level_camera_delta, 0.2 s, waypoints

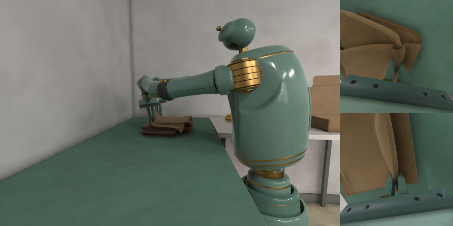R -75 167 1278, 11 99 -11, -98 13 17, 10. L -106 168 1112, 16 97 16, -98 13 18, 11. Base. Camera 259, 0 12 99, 100 1 0

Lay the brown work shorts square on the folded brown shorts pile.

R491511501499500500498 L491510501499500499497 B500500500
